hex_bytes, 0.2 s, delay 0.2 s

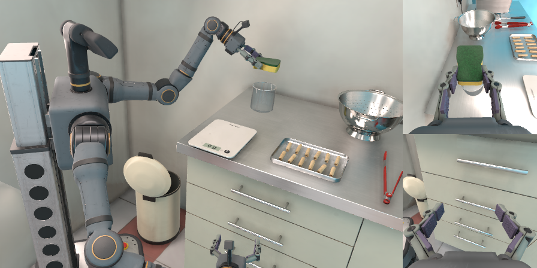R 151 824 822, 25 7 97, 96 -13 -24, 106. L 247 436 1385, 82 51 -27, -36 8 -93, 47. Camera 1543, 2 49 87, 100 -5 0

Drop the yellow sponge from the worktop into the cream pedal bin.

80080180080080080000160D7876B384576F848922
